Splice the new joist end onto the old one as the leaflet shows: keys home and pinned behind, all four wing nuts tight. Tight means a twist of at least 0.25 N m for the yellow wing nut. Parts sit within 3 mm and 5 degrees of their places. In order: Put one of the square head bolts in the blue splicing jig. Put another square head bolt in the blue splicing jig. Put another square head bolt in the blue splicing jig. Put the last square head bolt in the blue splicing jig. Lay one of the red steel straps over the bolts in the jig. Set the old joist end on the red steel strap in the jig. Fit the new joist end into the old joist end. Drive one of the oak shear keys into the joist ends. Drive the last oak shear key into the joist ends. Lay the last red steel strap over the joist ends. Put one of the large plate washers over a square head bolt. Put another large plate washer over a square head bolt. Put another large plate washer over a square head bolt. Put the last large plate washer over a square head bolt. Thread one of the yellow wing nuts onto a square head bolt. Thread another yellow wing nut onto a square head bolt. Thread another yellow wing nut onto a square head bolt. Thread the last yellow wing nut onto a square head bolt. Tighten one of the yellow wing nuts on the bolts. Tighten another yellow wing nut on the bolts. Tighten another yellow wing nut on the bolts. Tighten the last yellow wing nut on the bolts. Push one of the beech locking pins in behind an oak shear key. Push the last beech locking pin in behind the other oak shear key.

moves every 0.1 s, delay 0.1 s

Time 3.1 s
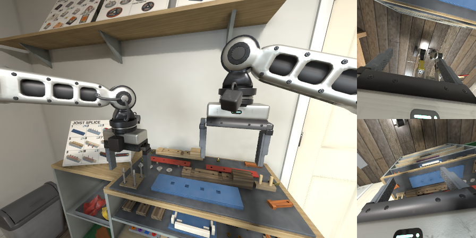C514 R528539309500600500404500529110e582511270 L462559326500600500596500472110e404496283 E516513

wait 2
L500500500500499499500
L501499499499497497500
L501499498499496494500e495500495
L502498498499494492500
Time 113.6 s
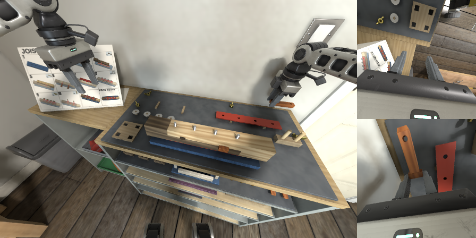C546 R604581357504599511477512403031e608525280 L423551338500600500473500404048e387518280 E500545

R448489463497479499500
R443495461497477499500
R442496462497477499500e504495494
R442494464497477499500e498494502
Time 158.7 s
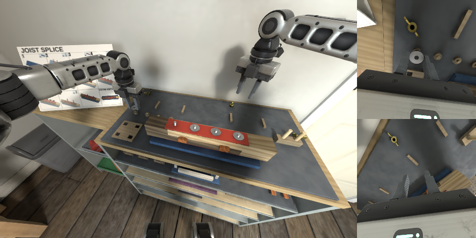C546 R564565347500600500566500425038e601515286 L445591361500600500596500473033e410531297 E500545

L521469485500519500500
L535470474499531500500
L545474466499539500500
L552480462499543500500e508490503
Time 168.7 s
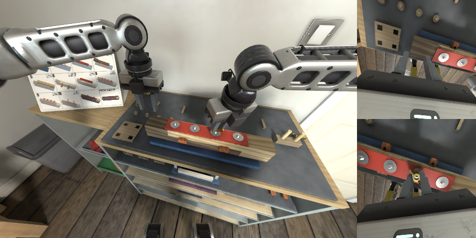C546 R530574312496598519597499526017e603516284 L473566328500600500598500479038e408517296 E500545

R500505500501509500500
R500503500500517500500
R500503499499526500500
R500503499499532500500
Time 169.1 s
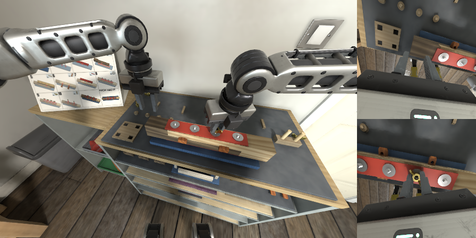C545 R530576312499598521600499508017e602517285 L473566328500600500598500479038e408517296 E500545

R501503499499535500500e486496509
R501503499499536500500
R500503499499536500500
R500503499499535500500
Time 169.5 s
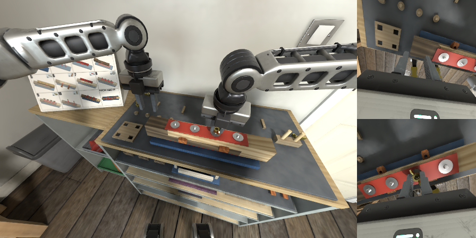C545 R531576312509598519591499459017e597515289 L473566328500600500598500479038e408517296 E500545

R500503499499535500500e489499507
R501503499499536500500
R501504499499536500500
R500504499499535500500e491499505
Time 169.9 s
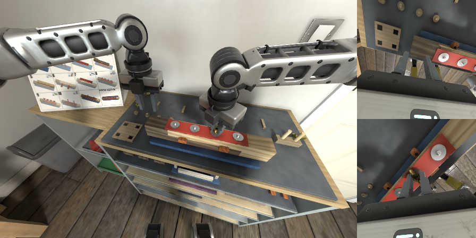C545 R531575312517598512558499419017e592514292 L473566328500600500598500479038e408517296 E500545

R500504499499535500500e493498504
R500504499499536501500e494500503
R500504499499536501500
R500505499499535500500
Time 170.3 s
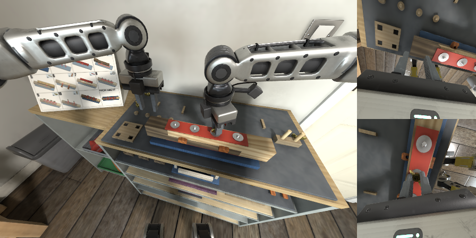C545 R531576312520598501510499401017e589513293 L473566328500600500598500479038e408517296 E500545

R500505499500535500500
R500505499500536501500
R500505499499536501500
R500505499499536501500e503499498
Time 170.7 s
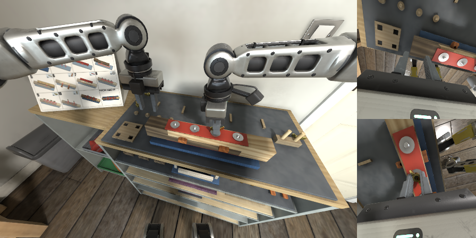C545 R531576311518598491460499408017e589514294 L473566328500600500598500479038e408517296 E500545

R499505499499536500500e503499498
R499504499500535500500
R500504499500535501500
R500504499499535501500
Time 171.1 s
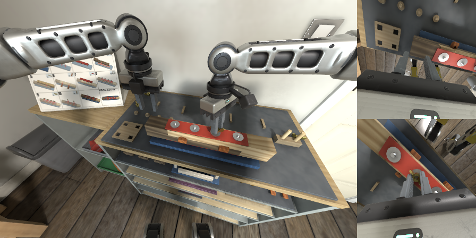C545 R531575311511598484420499440017e590513293 L473566328500600500598500479038e408517296 E500545

R500504499499530500500
R500504499500523500500
R500504499500514500500
hold
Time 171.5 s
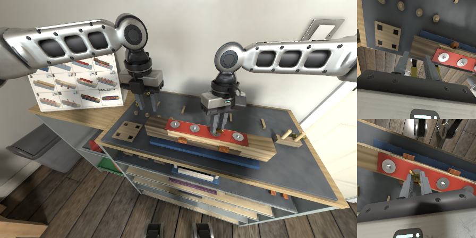C545 R530575311504598481403499476017e593514291 L473566328500600500598500479038e408517296 E500545

hold
R501504499499500500520
hold
hold
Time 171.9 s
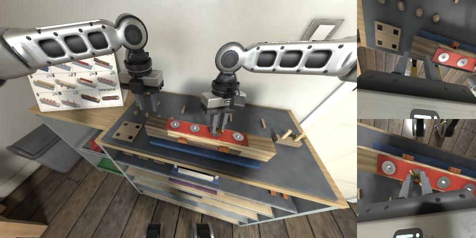C545 R531576311504598480403499478035e593514291 L473566328500600500598500479038e408517296 E500545

hold
R499500500
hold
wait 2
R500487500500497501500e500491498
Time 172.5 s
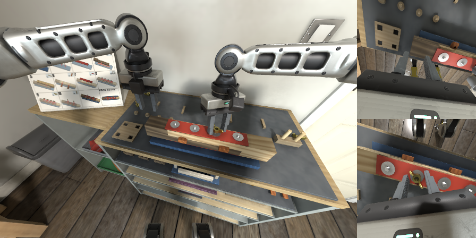C546 R530577311503598480403499478037e593515291 L473566328500600500598500479038e408517296 E500545

R500475501501492502500
R504473504501479504500
R507479507501466507500
R508488509501459508500
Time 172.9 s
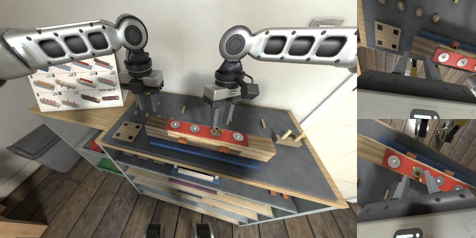C545 R532568312503598482410495456037e594511290 L473566328500600500598500479038e408517296 E500545

R507496509502457508525e504504498
R506499509502456507500e504503498
R506498510503457506500
R507498509502457506500
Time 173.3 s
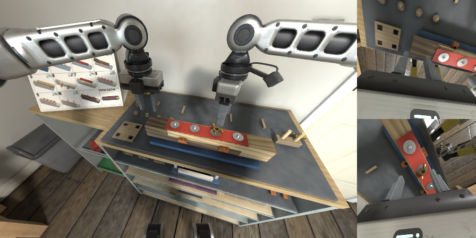C546 R534565316502599486455489412062e596513288 L473566328500600500598500479038e408517296 E500545

R507498509502456506500
R507498509503456505500
R507499509503457504500e503502498
R507499509503457504500e504501497
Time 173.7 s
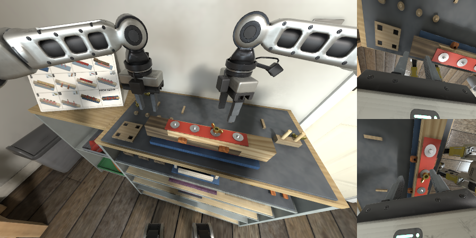C546 R538564320501600491518491402062e598516288 L473566328500600500598500479038e408517296 E500545

R507499509503456504500e505504497
R507498509503456503500e505504497
R507498509503456502500e503503498
R507499509503456501500e503503498
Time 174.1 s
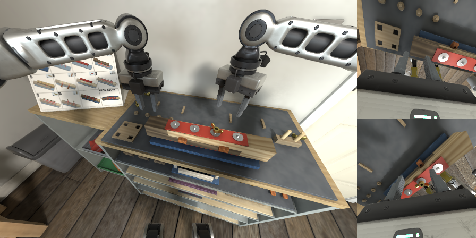C546 R541564324500600496574497433062e600517287 L473566328500600500598500479038e408517296 E500545

R507501508502458501500e502504499
R505506506502467501500e504506498
R504510504502478501500e502505499
R502507502501489500500
